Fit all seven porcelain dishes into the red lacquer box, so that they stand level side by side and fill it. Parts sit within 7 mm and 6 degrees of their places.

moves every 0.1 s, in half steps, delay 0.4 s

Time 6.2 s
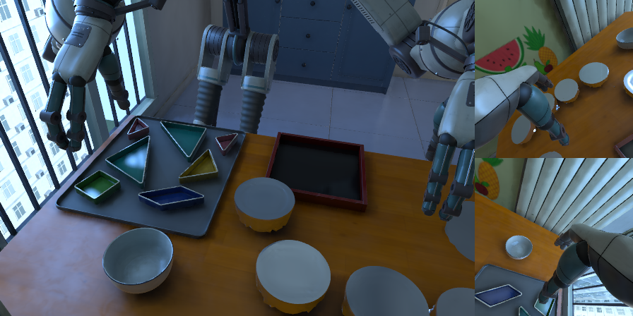C539 R439588382500600500463500407119t521487652i530630654m506630655e388595482 L581596356500600500537500593119t521513652i530370654m506370654e622589478

hold
R503502503500498500500t500503501i500497501m500496500 L502500501500502500500
R508504509500494500500t500507501i500493501m500493500 L506500502500504500500
R511508515500490500500t500510501i500490501m500490500 L512500505500506500500
R513508516500486500500t500511500i500490500m500489500 L515498507500506500500
R516510519500484500500t500510500i500490500m500489500 L518498510500508500500
R517512520500482500500t500510500i500490500m500489500 L521498510500510500500
R520516523500478500500t500510500i500490500m500490500 L523500510500512500500
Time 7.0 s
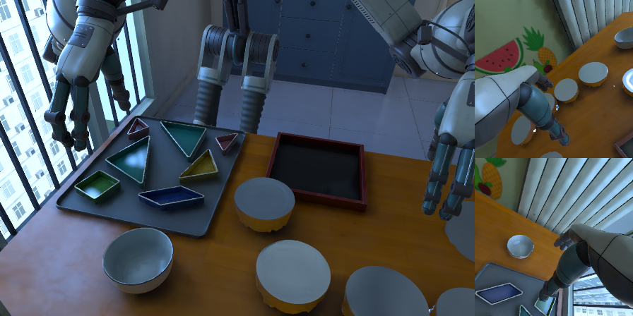C539 R440589383500600500465500406112t521492653i530623655m506625654e388596483 L582597357500600500539500592119t521513652i530370654m506370654e622589478

R523516525501476498500t500511500i500490500m500489500 L522498511500514500500
R525518529501474498500t500511500i500490500m500489500 L522500514500514500500
R527518533500472500500t500510500i500489500m500489500 L527500515500514500500
R527520536500472500500t500510500i500489500m500489500 L531502516503516500500
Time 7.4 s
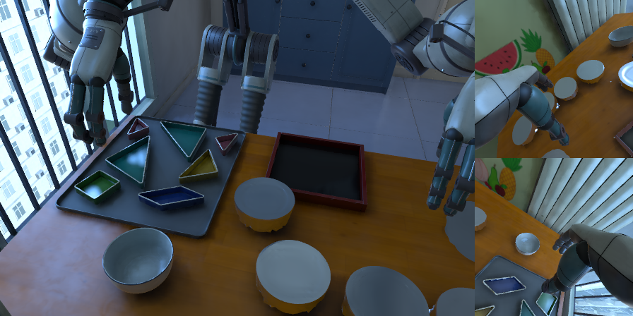C539 R444591387499600500477500403085t522505653i530610655m506611654e386597486 L586596359500600500545500589119t521513652i530370654m506370654e623588480

R527522536501470498500t500509500i500489500m500489500 L533500517503516500500
R528524535501468498500t500509500i500489500m500489500 L533498517500516500500
R530526536501468498500t500509500i500489500m500489500 L534498516500518500500
R530528536500468497500t500510500i500493500m500489500e480504530 L534500516500518500500
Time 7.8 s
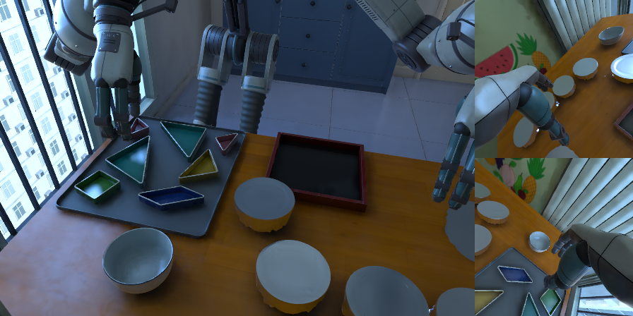C539 R449595394499600500497500400058t521518653i530597655m506597655e383599491 L591596362500600499554501584119t521513652i530370654m506370654e625587483

R530532536500466497500t500510500i500493500m500495500 L535500517502518501500
R530534536500466500500t500499500i500497500m500499500 L537500519503520500500
R531534537500466500500t501508498i500490498m500496499 L538498517501520498500
R530534536501466498500t500501500i500498500m500498500 L537500519500518500500
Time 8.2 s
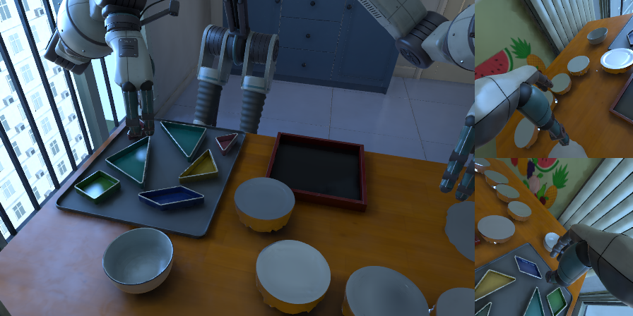C539 R455600401499600500520500402033t521529653i530583655m506583655e380601497 L598596365500600499565500576119t521513652i530370654m506370654e627585485

R528538535501466498500t500504500 L536498520500518500500
R525538532501466498500t500502500i500500499m500499500 L535498517501518498500
R522540530501466498500t501513496i500492497m500496498 L535498514501518498500
R519542527501466498500t499501500i500501500m500501500 L534502516503518500500
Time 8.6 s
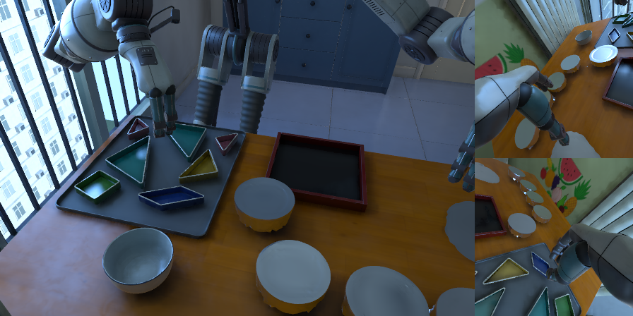C539 R462607409499600499544500410019t522536653i530575654m506577654e376602503 L606596369500600499575500566119t521513652i530370654m506370654e630583487

R518544526501468498500t499498501 L533500517503518500500
R516542524501470498500 L533498517500516500500
R514542523501472498500 L534498516500516500500
R511540518501472498500i500501500 L531500513500516500500
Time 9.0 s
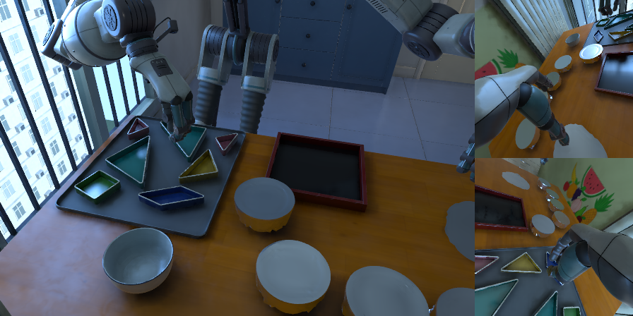C539 R467615416499600500565500424008t522544651i530571653m506575653e374602508 L614595373500600499583500556119t521513652i530370654m506370654e632581488

R509540511501474498500 L529500512501514498500
R508536507500478500500 L525500514501512498500
R506536508500484500500 L524500512501512498500
R505534507500490500500 L519500511501510498500
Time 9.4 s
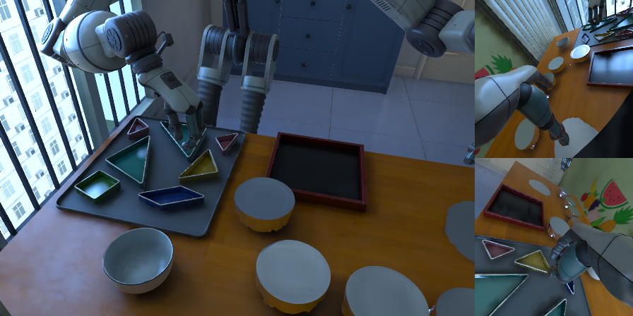C539 R471624421500600500580500440017t521539653i530577654m506578654e371602510 L621595376500600499589501545119t521513652i530370654m506370654e633578488

R505530507 L516500509502508501500
R503524503 L512500508502508501500
R501520498 L510500506500506500500e512484505
R501514498 L506500505501504498500
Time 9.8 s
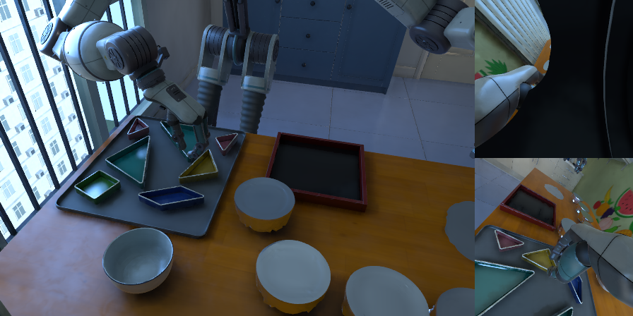C539 R472632423500600500588500452018t521539653i530577654m506578654e371602511 L626595379500600500593500536119t521513652i530370654m506370654e635576488

R500506500 L503500503
hold
hold
hold
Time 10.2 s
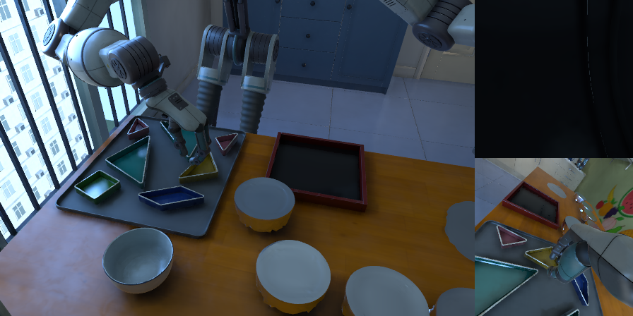C539 R472637423500600500588500453018t521539653i530577654m506578654e372603512 L629595381500600500595500532119t521513652i530370654m506370654e636574488

R500502500
R502508501
R500512500
R500512500
R499510502
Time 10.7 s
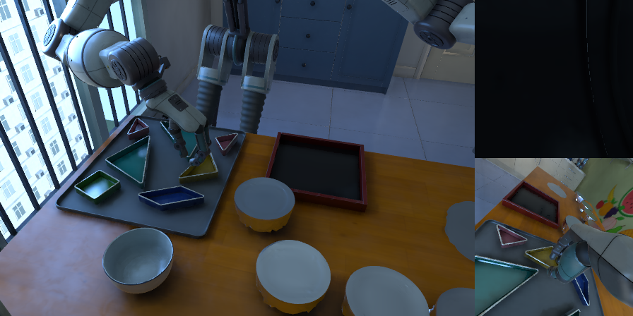C539 R472637423500600500588500453018t521539653i530577654m506578654e372603513 L629595381500600500595500531119t521513652i530370654m506370654e637573488

R499512502
R500512500
R500512500
R500512500
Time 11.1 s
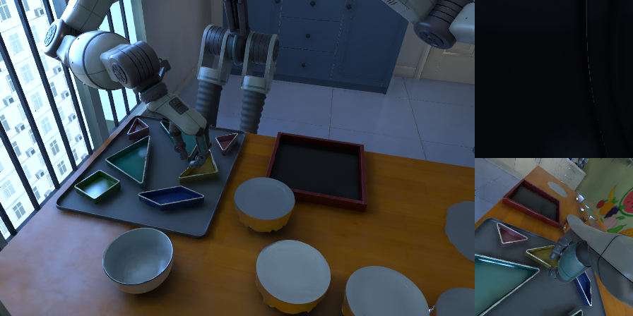C539 R472640423500600500588500453018t521539653i530577654m506578654e372604513 L629595381500600500595500531119t521513652i530370654m506370654e637573488

R500512500
R503512500500500497500
R503510500
R502510501
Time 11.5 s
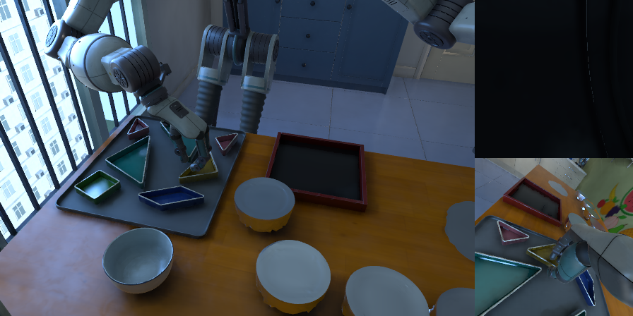C539 R472642423500600500588500453018t521539653i530577654m506578654e372605514 L629595381500600500595500531119t521513652i530370654m506370654e637573488

R500508500
R500506500
hold
hold
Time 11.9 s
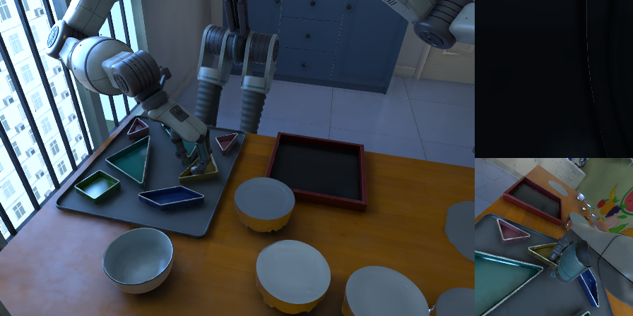C539 R473644423501600500588499453018t521539653i530577654m506578654e373605515 L629595381500600500595500531119t521513652i530370654m506370654e637573488

Rm500499500
Rt500504500i500497500m500496500
Ri500496500m500495500
Rt500504500i500496500m500495500
Rt500504500i500495500m500495500
Rt500504500i500495500m500495500
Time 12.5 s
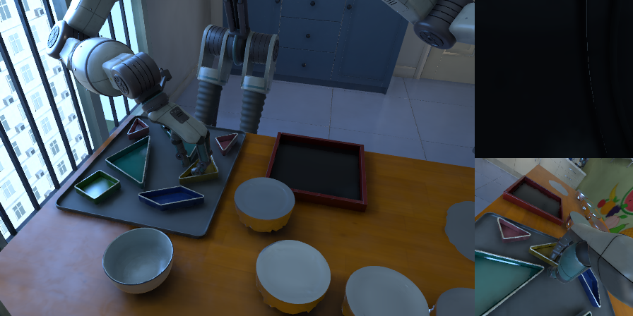C539 R473645423501600500588499453017t521539653i530577654m506577654e373605516 L629595381500600500595500531119t521513652i530370654m506370654e637573488

Rt500504500i500495500m500495500
Rt500504500i500495500m500495500
Rt500504500i500495500m500499500
Rt500504499i500497499m500499499
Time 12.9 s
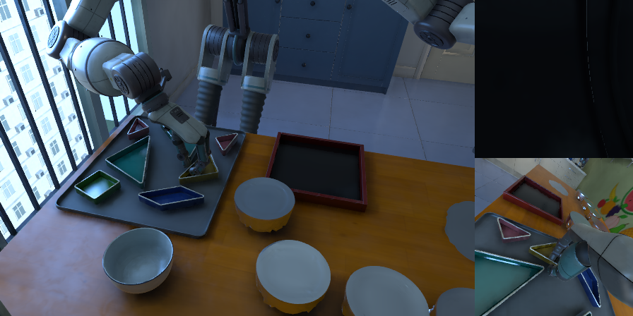C539 R473645423501600500588499453008t521544653i530572655m506571655e373606516 L629595381500600500595500531119t521513652i530370654m506370654e637573488

Rt501511496i500494497m500497498
Rt502517493i499490495m500494497
hold
Rt502516494i499489496m501493497
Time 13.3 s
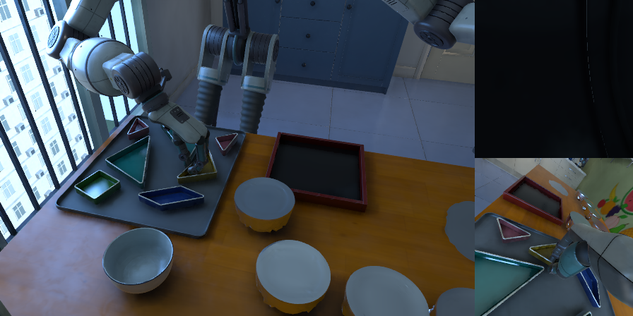C539 R473645423501600500588499453000t521547654i530568655m506567655e373605516 L629595381500600500595500531119t521513652i530370654m506370654e637573488

Ri500489496
hold
hold
R502490501 L500502500500498500500
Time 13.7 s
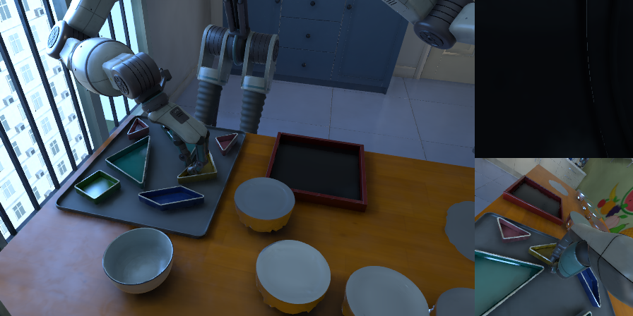C539 R473645423501600500588499453000t521549653i529567654m505567654e373606516 L629595381500600500595500531119t521513652i530370654m506370654e637573488

R502478501 L500502500500496500500
R500466500 L501500498500494500500
R500458500500502500500 L501500498500494500500
R506452500500504500500 L500500497498492499500
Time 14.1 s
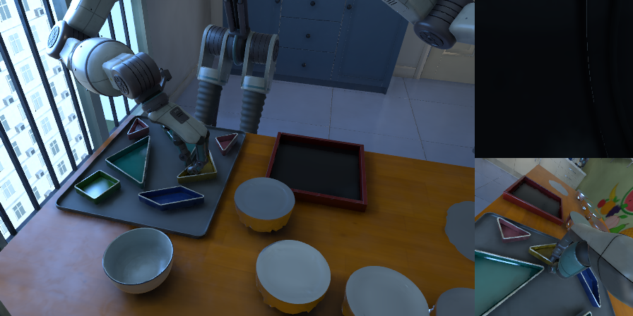C539 R473645423501600500588499453000t522548653i530567654m506566654e373606516 L629595381500600500595500531119t521513652i530370654m506370654e637573488

R514452499500504500500 L501500496498490499500
R528452498500506500500 L501498496499490502500
R542456497502510501500 L501498498499488502500
R558462494502512501500 L500500497500486500500
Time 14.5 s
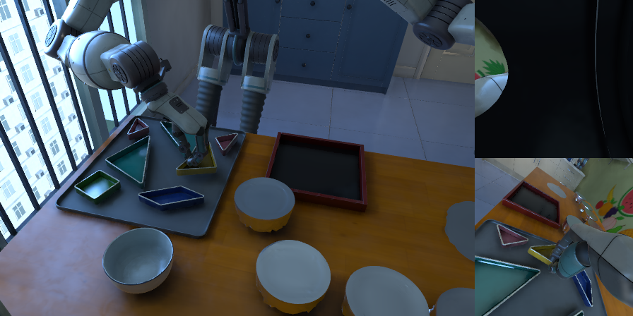C539 R473638424501600500588499452000t522549653i530567654m506566654e372604514 L629596380500600501594500535119t521513652i530370654m506370654e637573489

R570470492500512500500 L501500496500486500500
R577478493500512500500 L501500496500486500500
R580484490500512500500 L501500496500486500500
R584488485498512499500 L501500496500486500500
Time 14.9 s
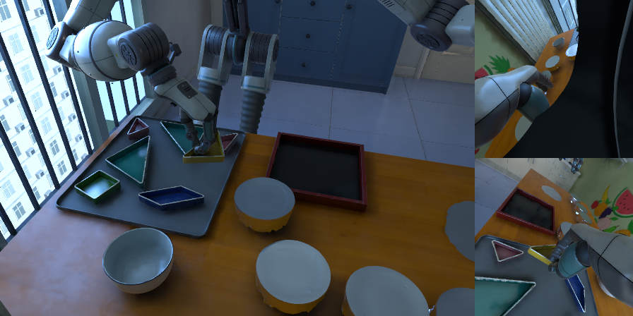C539 R480628423501600500585500447000t522549653i530567654m506566654e375604509 L629595380500600500590500543119t521513652i530370654m506370654e636575490

R585492484498512499500 L503500497500486500500
R588492486498514499500 L503502497500484500500
R590494488499514502500 L502500494497484500500
R590496488499514502500 L502500494497484500500
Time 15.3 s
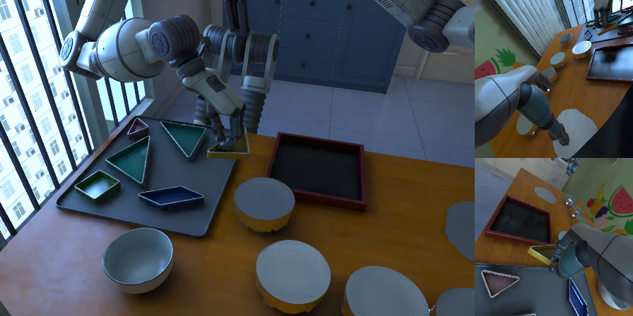C539 R496624421501600501580500439000t522549653i530567654m506566654e388608501 L629595379500600500585500552119t521513652i530370654m506370654e635576491

R587498485498514499500 L501500496500484500500
R585502486498514499500 L501502496500484500500
R584504488498512499500e574500479 L502502494500484500500
R583506487498512499500e552484461 L501500496500484500500
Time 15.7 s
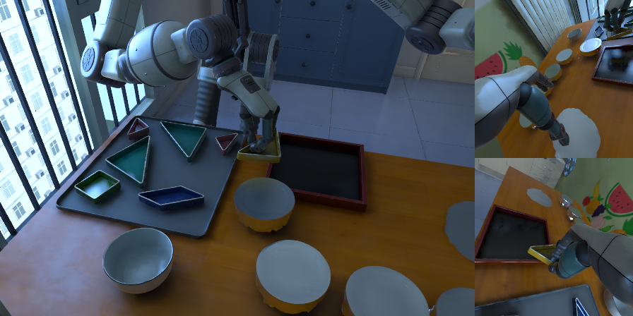C539 R515623418500600501573500432000t522549653i530567654m506566654e405611494 L630595378500600500579500562119t521513652i530370654m506370654e635578493

R578510483497512500500e534466442 L501498496498486499500
R575512480498512499500e525456434 L500498497498486499500
R574512479498512499500e525450434 L501498496500486500500
R570516483498512499500e524448436 L500500497499486502500
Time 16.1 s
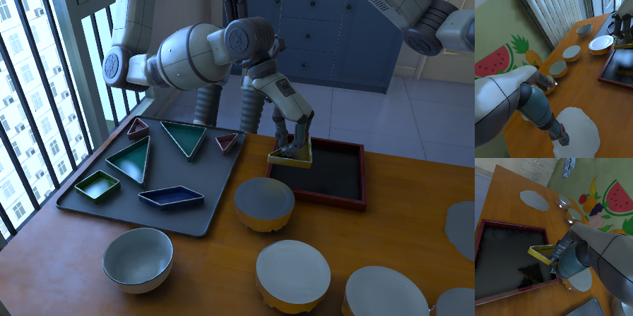C539 R533623415501600501566500425000t522549653i530567654m506566654e422613489 L630596377500600500571500571119t521513652i530370654m506370654e634580494

R563518488498510499500e522448440 L501500498499488502500
R553520490500508497500e523456451 L501500498500490500500
R546522489500506497500e523462461 L500500497500490500500
R535530490e516468469 L498500499500490500500
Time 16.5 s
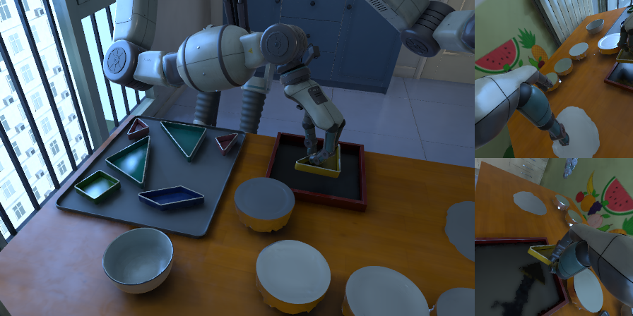C539 R549626410500600500559500419000t522549653i530567654m506566654e429604476 L630595376500600500563499578119t521513652i530370654m506370654e633581495

R525532492 L498500499498492499500
R514530496 L500498497498494499500
R507524498 L500500497500496500500
R501512498
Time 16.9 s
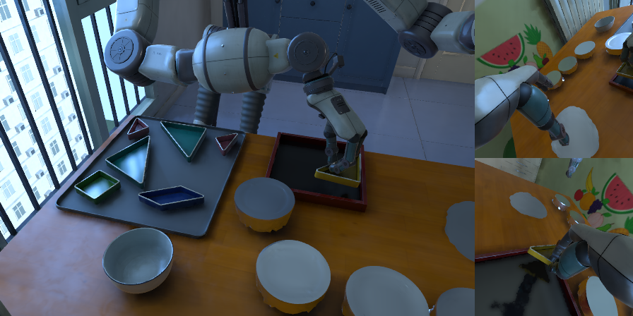C539 R560631408501600500554500416000t522549653i530567654m506566654e435594465 L630595375500600500556500583119t521513652i530370654m506370654e632582496

R500504500500500500500
hold
hold
R500500500498500499500
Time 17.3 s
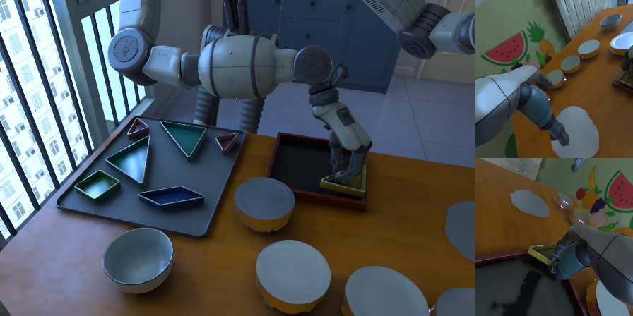C539 R563636407501600500554499416000t522549653i530567654m506566654e438593464 L630595375500600500553500585119t521513652i530370654m506370654e632583497

R497500500497500497500
R496502502493500496500
R495504503490500494500e478508507
R493506505488498492500
R492506503488498492500
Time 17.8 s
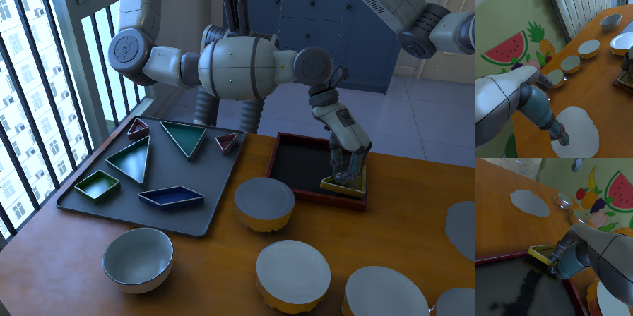C539 R563637407501600499554499416000t522549653i530567654m506566654e438593464 L630595375500600500553500585119t521513652i530370654m506370654e632583497

R495504503490498494500
R497506503
R499508502
R500510500
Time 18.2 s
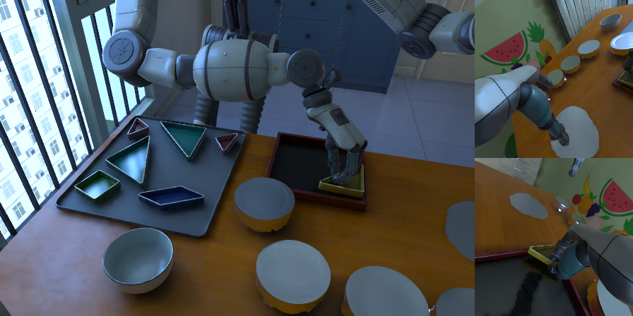C539 R562638408506600492555490417000t522549653i530567654m506566654e434595466 L630595375500600500553500585119t521513652i530370654m506370654e632583497

R501512498
R500512500
R500510500
R500510500
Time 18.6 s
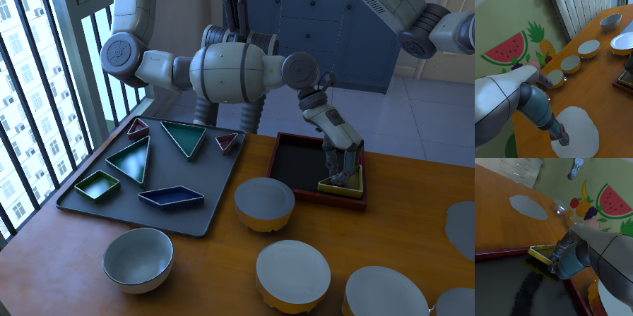C539 R561639408508599489555486418000t522549653i530567654m506566654e431597468 L630595375500600500553500585119t521513652i530370654m506370654e632583497

R502508501
R502506501
R500504500
hold
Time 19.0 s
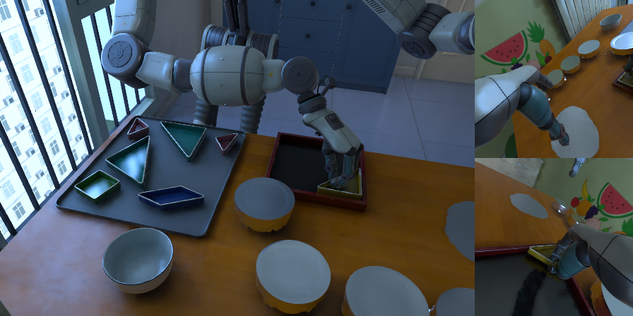C539 R561641408508599489555486418000t522549653i530567654m506566654e431598468 L630595375500600500553500585119t521513652i530370654m506370654e632583497

hold
hold
hold
R501500498
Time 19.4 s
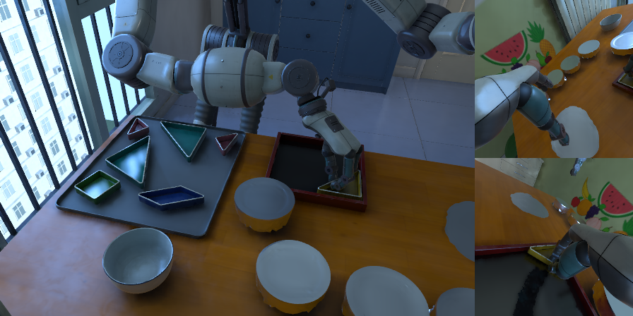C539 R562643408508599489555486418000t522549653i530567654m506566654e432598469 L630595375500600500553500585119t521513652i530370654m506370654e632583497

R503502497498502499500
R503504497
R501504498497500500500
R501504498
hold
R500502500
R500502500
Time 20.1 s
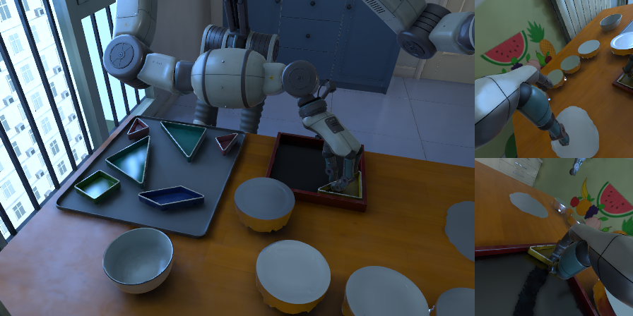C539 R562643407508599488554486417000t522549653i530567654m506566654e432599470 L630595375500600500553500585119t521513652i530370654m506370654e632583497

R500504500
R498506499
R500500500
hold
hold
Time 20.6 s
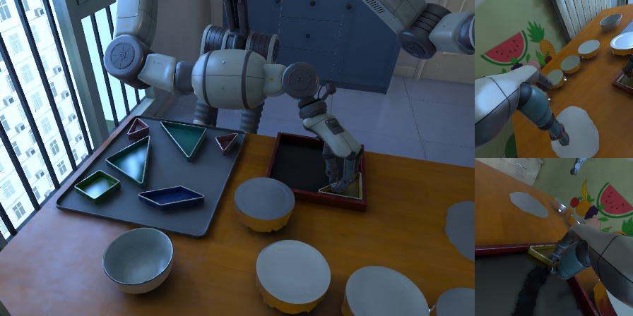C539 R562644407508599487555485418000t522549653i530567654m506566654e432599470 L630595375500600500553500585119t521513652i530370654m506370654e632583497

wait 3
Rt501512496i500491497m500495498
Rt500504499i500497499m500498499
Rt500499500i500501500m500501500
hold
Rt500499500i500501500m500501500
Rm500501500
Rt500497500i500503500m500503500
R498500499t500493500i500507500m500508500
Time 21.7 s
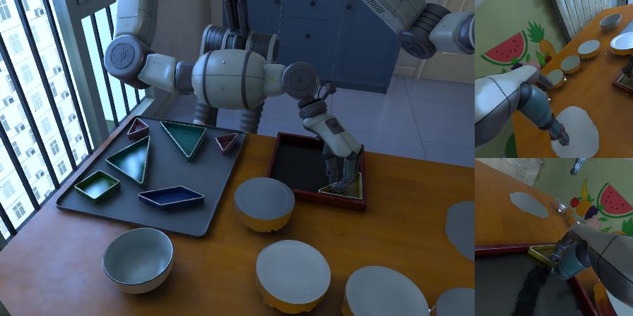C539 R562644407508599487555485418000t522547653i530568655m506568655e432599470 L630595375500600500553500585119t521513652i530370654m506370654e632583497

Rt500492500
Rt500496500
hold
hold
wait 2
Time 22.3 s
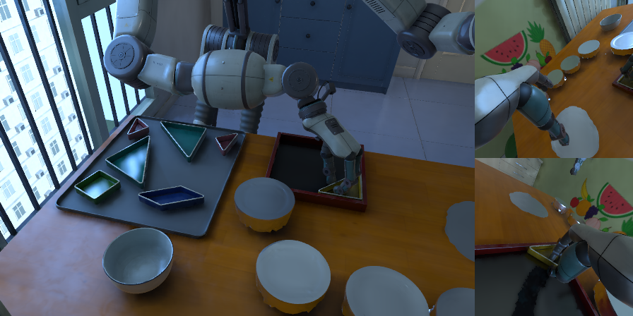C539 R562644407508599487555485418015t522540653i530575655m506575655e432599470 L630595375500600500553500585119t521513652i530370654m506370654e632583497

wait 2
R500490500
R499478502
R495466503
R486464507
R474464512
R462466517e459490496
R449470519502498501500
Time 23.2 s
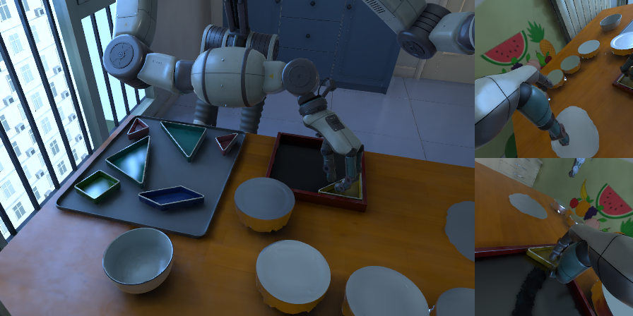C539 R562641407508599487555485418016t522540653i530576655m506576655e432599469 L630595375500600500553500585119t521513652i530370654m506370654e632583497

R442476521
R435482526503498500500
R431486531e426498515
R425490535502496501500
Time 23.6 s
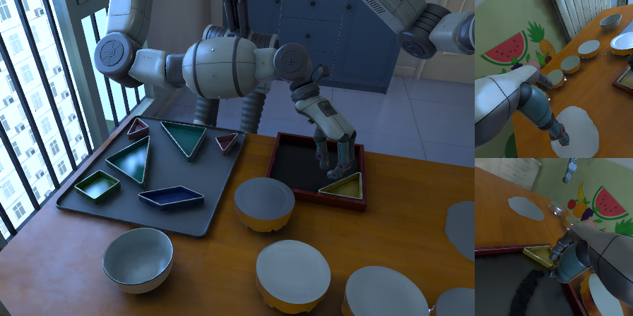C539 R555633410508599487555485418016t522540653i530576655m506576655e427597469 L630595375500600500553500585119t521513652i530370654m506370654e632583497

R418492537
R412494538502496501500e412492532
R411498536
R412498535502498501500e411484536
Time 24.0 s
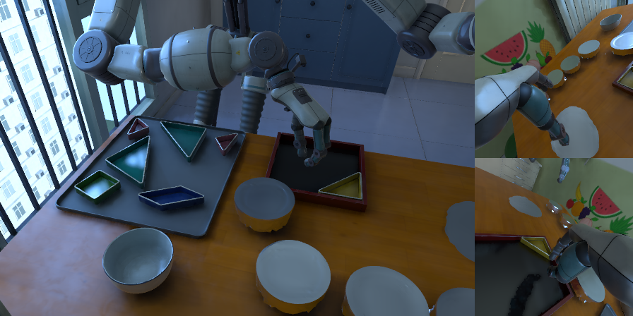C539 R542630416508599487556485418016t522540653i530576655m506576655e413597471 L630595375500600500553500585119t521513652i530370654m506370654e632583497

R412500538502496501500
R408498537502496501500
R402500540504496501500e405474553
R403500543
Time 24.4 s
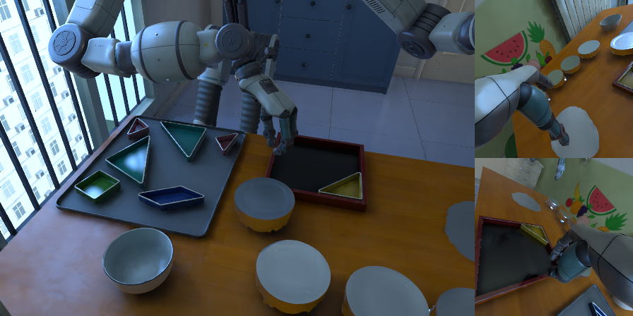C539 R523628424508599488558485420016t522540653i530576655m506576655e394596478 L630595375500600500553500585119t521513652i530370654m506370654e632583497

R401500544502498501500e406464564
R404502544502496501500
R405500540
R408502537503496500500e419452570
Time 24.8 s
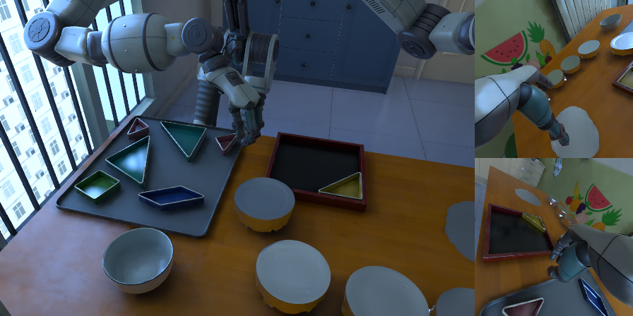C539 R504628432508599489560486421016t522540653i530576655m506576655e375592488 L630595375500600500553500585119t521513652i530370654m506370654e632583497

R410502534
R412504532502498501500
R413506536503498503500e435444573
R418508537502496501500
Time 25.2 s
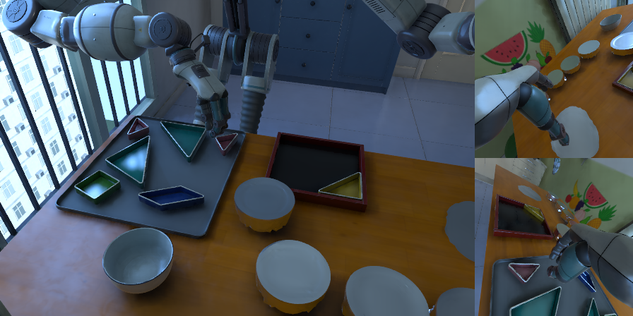C539 R484628441508599489562486423016t522540653i530576655m506576655e356584503 L630595375500600500553500585119t521513652i530370654m506370654e632583497

R422508536
R424510533503498500500
R426508528503498500500
R430512527e465442559
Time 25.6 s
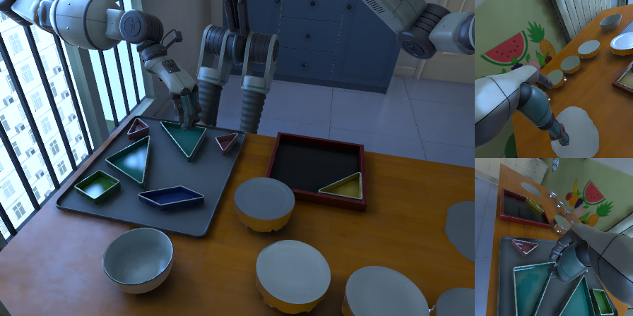C539 R465629449508599490564487424016t522540653i530576655m506576655e341573519 L630595375500600500553500585119t521513652i530370654m506370654e632583497

R435514523502498501500
R442516521
R449516519
R456520517
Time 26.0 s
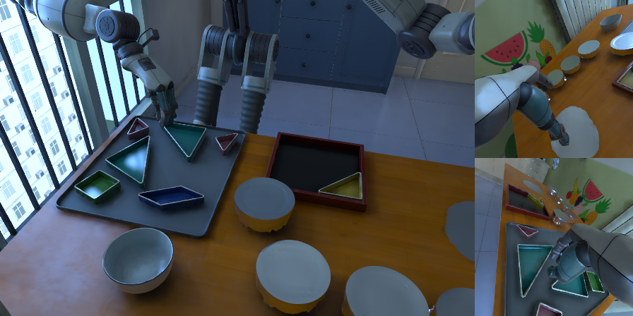C539 R449630455508599491565488425016t522540653i530576655m506576655e331562536 L630595375500600500553500585119t521513652i530370654m506370654e632583497

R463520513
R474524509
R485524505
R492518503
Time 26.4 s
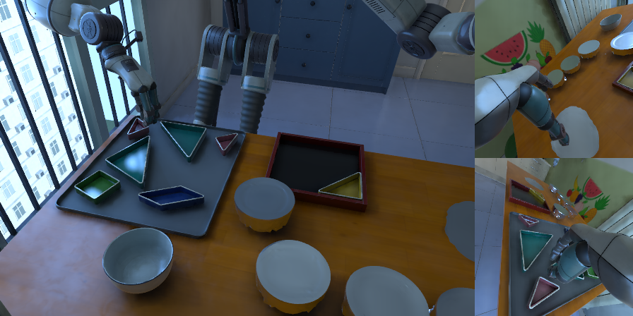C539 R438634460508599491565488425016t522540653i530576655m506576655e326553547 L630595375500600500553500585119t521513652i530370654m506370654e632583497

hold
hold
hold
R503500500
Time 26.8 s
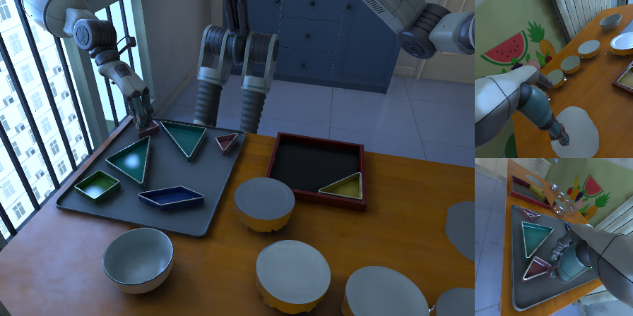C539 R433639462508599491566488425016t522540653i530576655m506576655e325551551 L630595375500600500553500585119t521513652i530370654m506370654e632583497

R507502501
R510504503
R513504503
R513502503
R513500503500502500500
